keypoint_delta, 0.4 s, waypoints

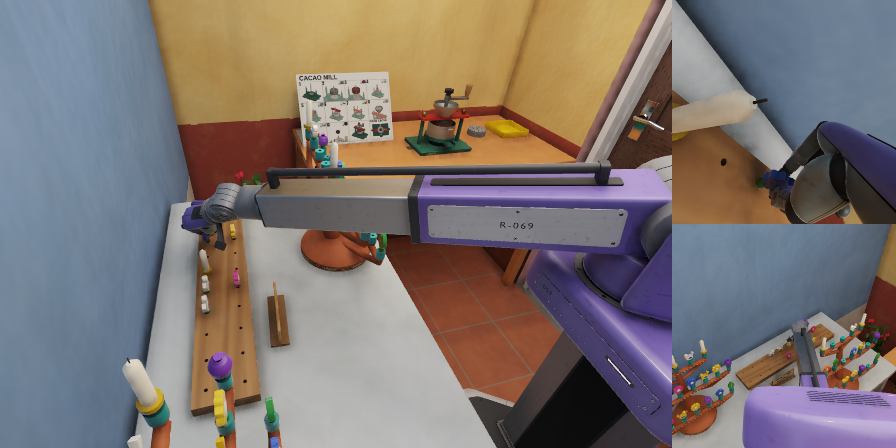R -326 607 758, 1 84 54, -100 -4 8, 0, tips 15 40 121, 16 60 122, 6 34 81, -8 29 71, -16 30 61. Base. Camera 1468, 2 60 80, 100 -4 0

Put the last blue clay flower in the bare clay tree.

R507462497501500499501500499t501513494i502487496m500499494r500499494l500501496 B500500500
